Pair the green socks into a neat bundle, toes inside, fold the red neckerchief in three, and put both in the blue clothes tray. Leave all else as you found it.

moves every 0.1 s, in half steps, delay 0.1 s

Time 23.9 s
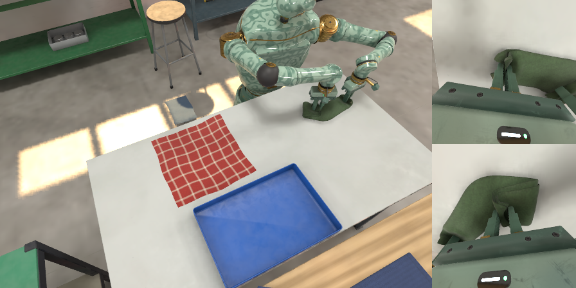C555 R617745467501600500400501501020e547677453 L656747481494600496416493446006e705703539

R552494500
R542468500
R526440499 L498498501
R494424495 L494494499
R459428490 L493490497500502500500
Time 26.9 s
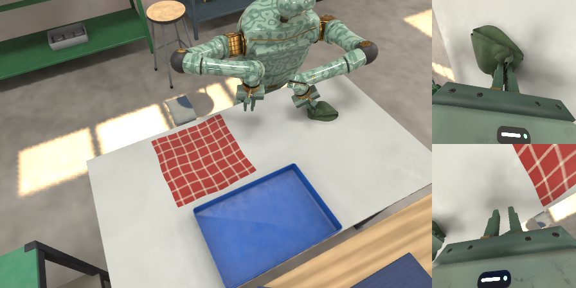C555 R530722447500600500400500501020e460668466 L609741463552585509416552486006e647673476

L498500501500500500515
L498500501
L490502500
L475504496
L461506493
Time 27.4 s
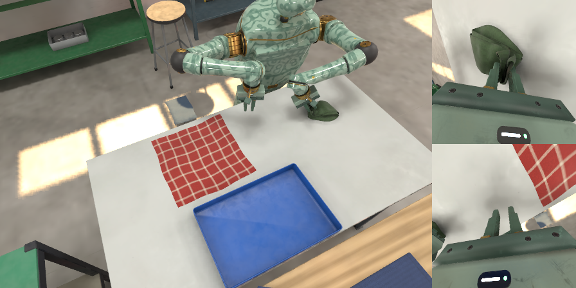C555 R530722447500600500400500501020e460668466 L608741463551585509416552486021e646673476

L454506493
L449504494
L447500494500500503500e455512492
L451488493498500511500
L468460496495500528500
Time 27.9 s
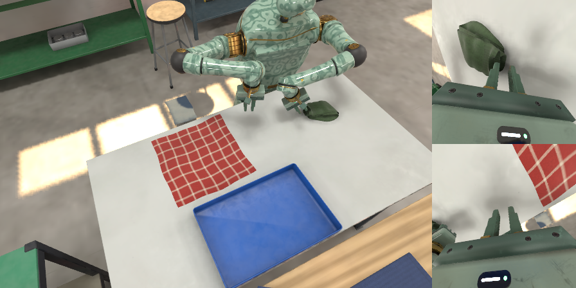C555 R530722447500600500400500501020e460668466 L596742461551585509416552486021e634674474

R502498503500506500500 L487434499494506543500
R510500510500518500500 L504428509494520548500
R516504516500532500500 L515442521498536543500e604522522
R521506519500546500500 L525468529501552529500e584542519
R524508524499554498500 L533490533501562516500
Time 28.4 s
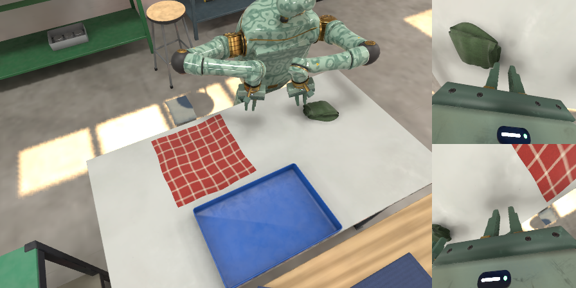C555 R531723449500600500401500513020e461669465 L593728462521598501402521497021e652674477

R527508525499556498500 L535502536503566508500
R527508525500558500500 L535502536503566505500
R527508525500558500500 L535504536503566505500e548548523
R526508526499558498500 L537504535505566507500e548540527
R527506525499558498500 L534504535506566505500e548530530
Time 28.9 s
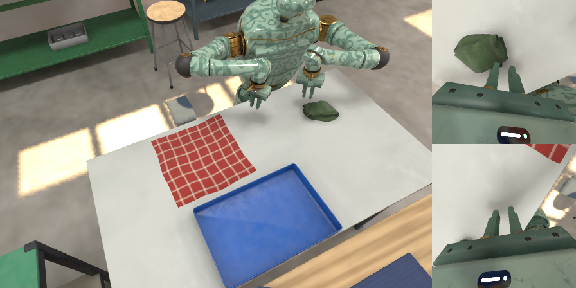C555 R538725455501600500420501560020e466670461 L602727471509599494415511552021e667686483

R526508526500558500500 L534502535507566503500e546518531
R526508523498558501500 L534502535507566503500e542518532
R523508523497554500500 L534504535507562503500e540514533
R521504519499544498500 L528502529506550501500e531508527
R516504516500532500500 L519500521504536499500e521504519
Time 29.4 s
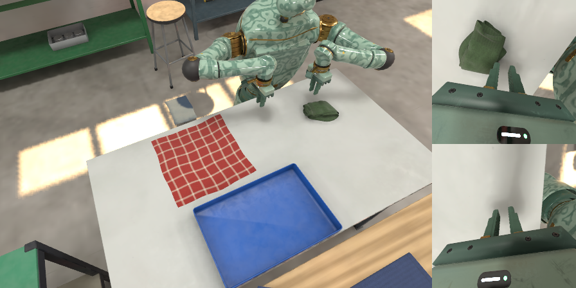C555 R545727461501600498460502592020e473671456 L611728479501600496458504591021e679692491

R507502507500518500500 L508500511503520500500
hold
L500500500
hold
hold
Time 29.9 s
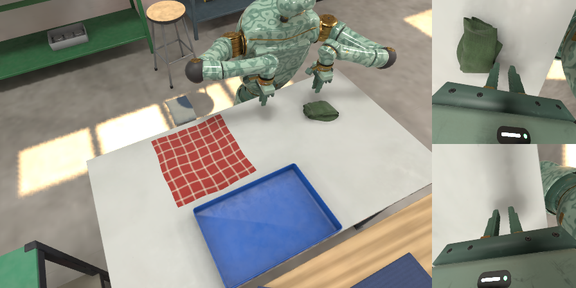C555 R547728462501600498474502597020e475671454 L613728482500600497474502597021e682693494

B500496501
B499490502
B499484503
B499478504
B498472505
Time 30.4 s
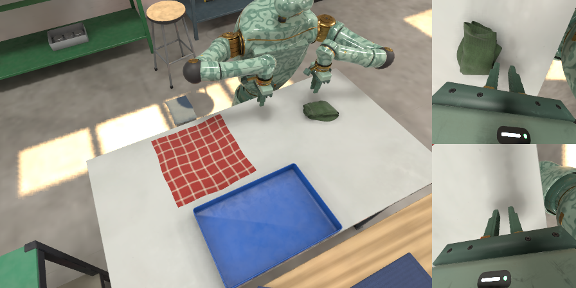C555 R544728462501600498474502596020e472671453 L610728482500600497474502596021e679693494

B497466506
B497460507
B498455508
B497450509
R498500501 B497446510
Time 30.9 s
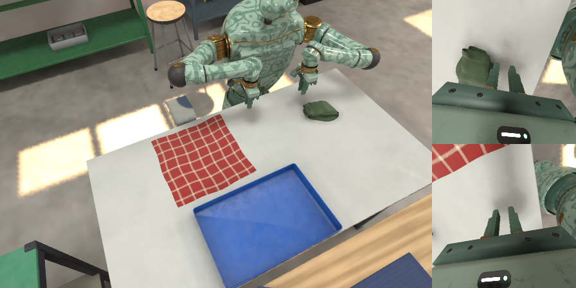C555 R528728458501600498472502596020e456671448 L594728479500600497471502596021e662693493

B497442511
B496439511
B496437512
B496435512
B496433512
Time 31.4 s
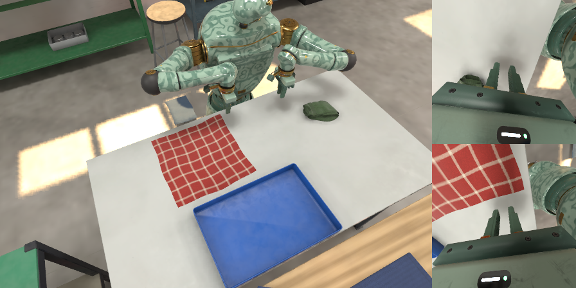C555 R503728451501600498468502595020e431671438 L567728475500600498468502595021e635693491

B496433512
B496432512
B496433512
B496434512
B497436512
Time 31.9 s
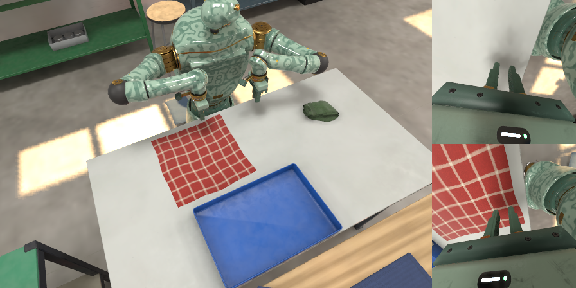C555 R473728441501600498464502593020e403671425 L537728468500600498464502593021e604693488

B497438511
B496441511
B496444510
B497448509
B497453509
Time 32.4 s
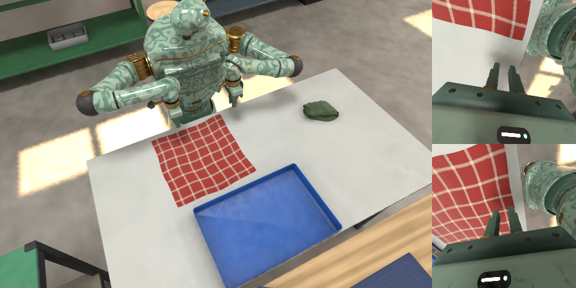C555 R447728432501600498460502592020e377671413 L510728461500600497460502592021e576693483

B497458508
B498463507
B498469506
B498475504
B499480503
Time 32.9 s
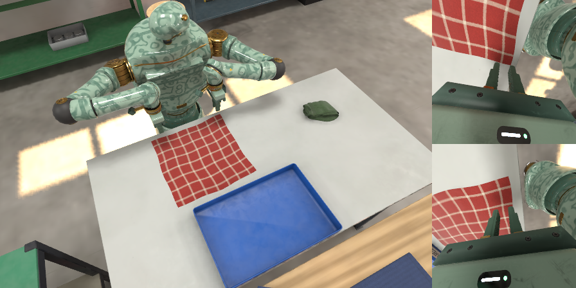C555 R430728425501600498457502590020e361671404 L492728456500600498457502590021e558693480

B500487502
B500494501
hold
hold
hold
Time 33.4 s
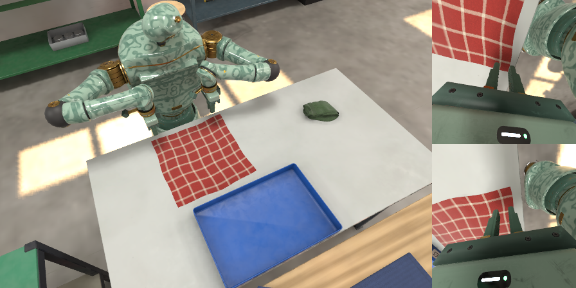C555 R426728423501600498457502590020e356671401 L487728454500600498457502590021e552693478

R502522506500500500524 L499522506500500500524
R505548514 L504548512
R505576518500498500500 L506576515
R505588518 L503588515e500584524
R504580512 L501578512e494578523
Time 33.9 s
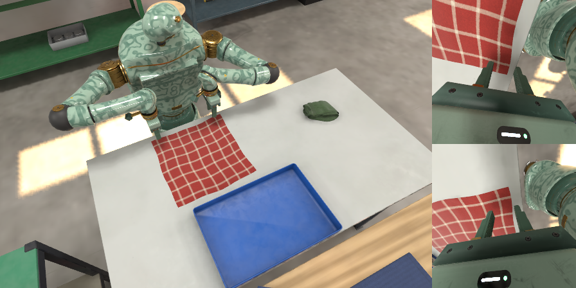C555 R426737425501600498457502590044e359676399 L488738456500600498457502590045e553701481

R502556506 L501556504e494556519
R500528503 L500528503e495528511
Le498512504
R498508501
L498512501499498498500
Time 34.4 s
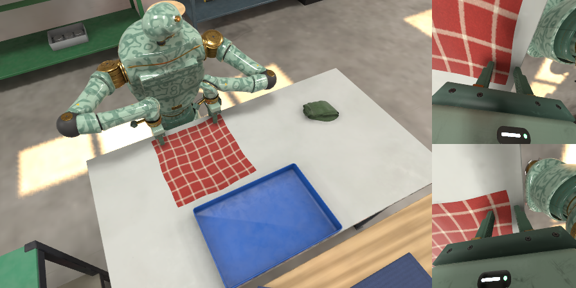C555 R427749426501600498456503590043e361683398 L488749457500600498457502590044e553712484

hold
hold
R500506497500500500492 L502508496497500500492
R503504493 L504504492
R505504489500500500492 L506502488497498500492
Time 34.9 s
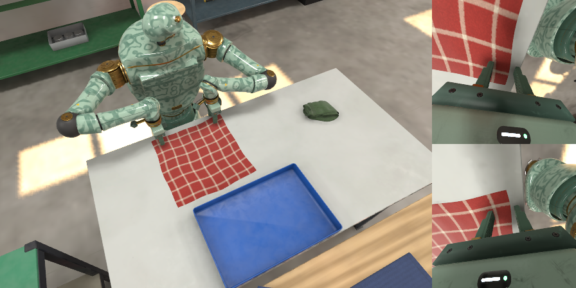C555 R427749426501600498456503590036e361683398 L488749457500600499457501590044e553712484

R505504489 L505502487499498498492
R503504490501500502492 L506502488
R503504490 L503502490499500498492
R503504490500500500492 L505502489
R503504490 L504502492500500500492
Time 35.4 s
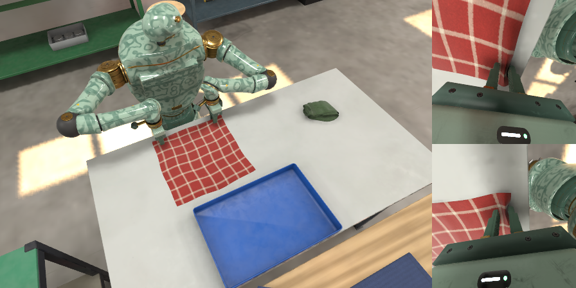C555 R428749424501600498456503590020e361683398 L489749455501600498456502590020e553712484

R503504490500500500495 L504502492
R504504492 L504502492500500500495
R503504493501500502497 L504502492
R503504493 L503502493500500500497
hold
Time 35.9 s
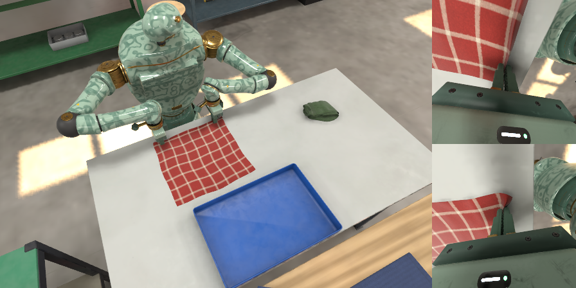C555 R429749422501600498456503590002e361683398 L490749453501600498456503590005e553712484

R500500497 L502500496
R503488490 L506488491
R507472483 L509472484
R509462479 L511462480
R509462481 L509462481e500476490
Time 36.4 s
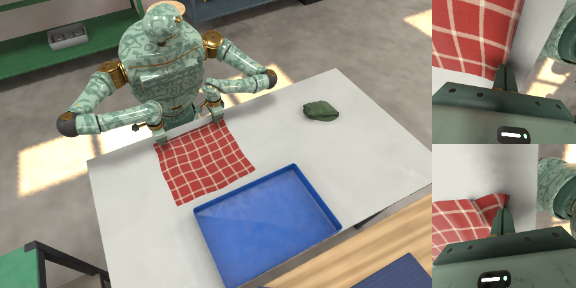C555 R430746419501600498456502590002e362681398 L491746450501600498456502590002e553710483

R506476488 L505476487e498488494
hold
hold
R500500500
hold
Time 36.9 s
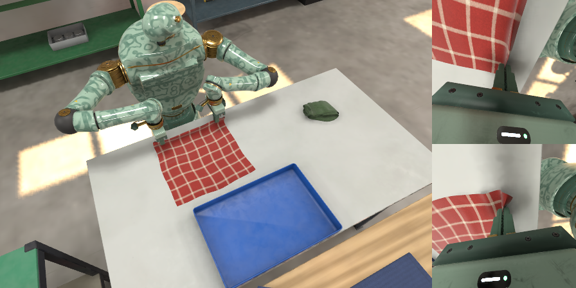C555 R432741417501600498456502590002e362678398 L493741447501600498456502590002e553706482

R502496496 L502496499
R509484481 L510486483
R518472463 L518474463
R527466444 L529464443503500500500
R532468434501500502500 L533466433e496466483
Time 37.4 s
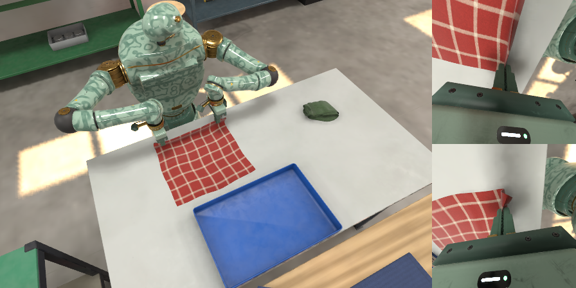C555 R434738413501600498456502590002e362676398 L494739444501600498456502590002e553704481

R536486426 L538486425
R538510425500500500500 L536510423
R534536430500500500500 L533536428500500500500
R530552438500500500500 L530550438
R523554452 L524554451
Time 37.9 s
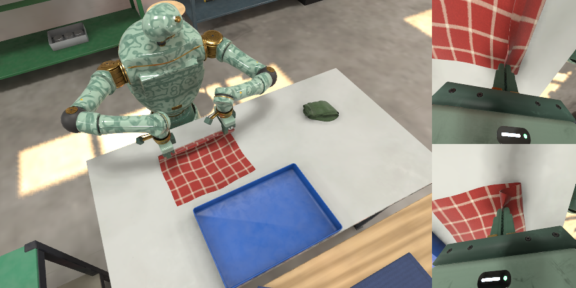C555 R443739393500600500456500590002e372677397 L504739423499600501456499590002e549706476

R516546467 L517544466
R509526484 L509526484
R502510496
hold
L498500501
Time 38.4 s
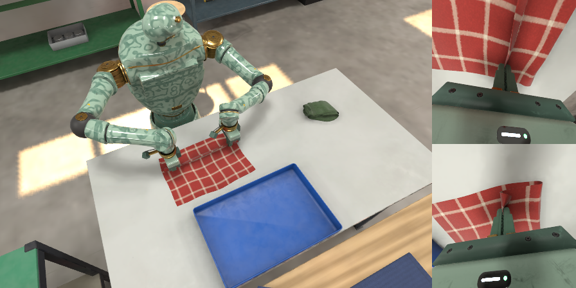C555 R446747386500600500456500590002e375681396 L507747417500600500456500590002e546711475

hold
hold
R502500499500500500518 L502500499500500500518e496508498
R503502493 L503502493
R509502481 L509502481
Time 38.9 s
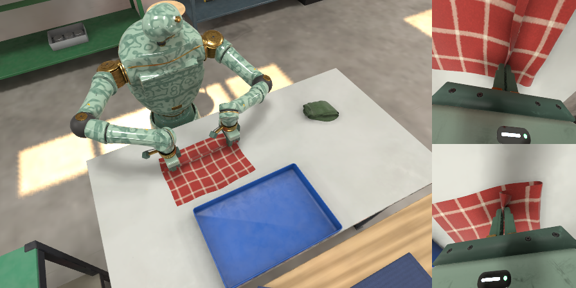C555 R446747386500600500456500590019e375681396 L507747417500600500456500590011e546712475

R516500467 L516500467
R522496458 L522496458
R522486455 L521486456
R517458469 L516456467
R509430484 L509430484
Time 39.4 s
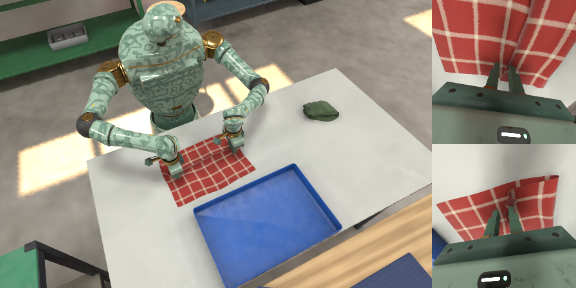C555 R451746378500600500456500590020e381681396 L512747408499600500456499590020e542712471

R503424493 L504426495
R500438497 L503440498
R502468499 L500466497
R500488500
hold
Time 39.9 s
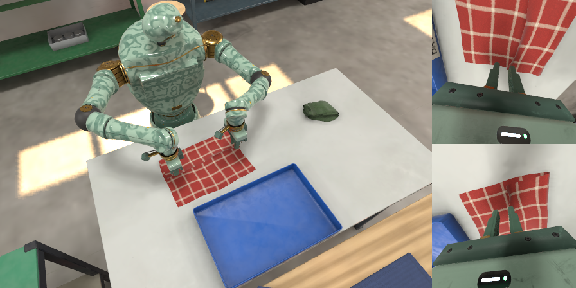C555 R452731375500600500456500590020e383673397 L513732406500600500456500590020e543699468

hold
hold
B501500500
B504501500
B507503500
B509504501
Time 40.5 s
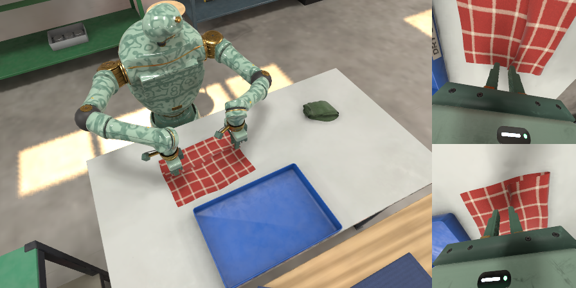C555 R453731374500600500456500590020e384673396 L514731405500600500456500590020e544699467

B511504501
B514505500
B515506500
B516506501
B517506501
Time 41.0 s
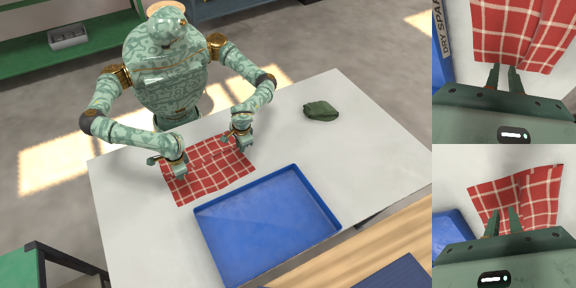C555 R459731369500600500456500590020e389673391 L520732400499600500456500590020e549699462

B518507500
B517507500
B516506501
B515506501
B513505500
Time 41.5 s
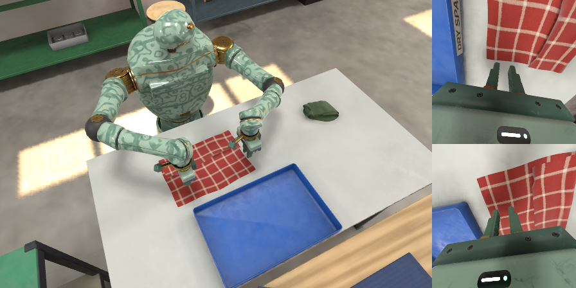C555 R465731363500600500456500590020e395673385 L526732394499600500456500590020e555699457

B511504500
B509503501
B507503500
hold
hold
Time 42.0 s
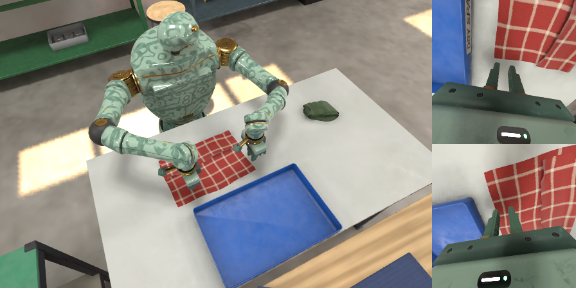C555 R469731359500600500456500590020e399673381 L530732390499600500456500590020e559699453

hold
hold
hold
R489516488501500502524 L489516491500500500524
R476534476 L476534480503500500500
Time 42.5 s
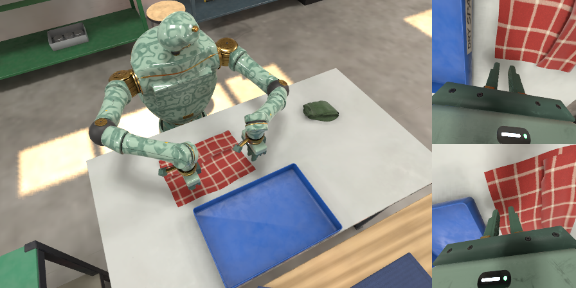C555 R469732359500600500455500590020e400673381 L530732390500600500456500590020e559699453

R466558463503498500500 L467558470504498502500
R465572461503498500500 L468570469503498500500
R476568476 L479568481
R490552492 L491552494
R500528503500500500500 L498528501
